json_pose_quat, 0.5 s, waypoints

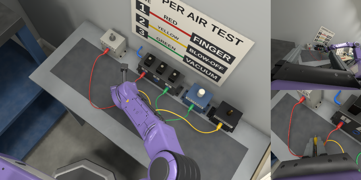R 543 -75 75, 42 32 -85, 60 -80 0, 13. L 322 458 366, 72 -69 -7, -64 -71 30, 94. Camera 206 -293 1010, 34 16 -93, 42 -91 0
{"right": {"position": [0.543, -0.075, 0.075], "rotation": [0.088, -0.913, -0.304, -0.257], "gripper": 0.013}, "left": {"position": [0.322, 0.458, 0.366], "rotation": [0.345, 0.712, -0.166, 0.588], "gripper": 0.094}}

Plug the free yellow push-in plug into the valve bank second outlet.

{"right": {"position": [0.553, -0.137, 0.075], "rotation": [0.009, -0.918, -0.023, -0.395], "gripper": 0.000}}
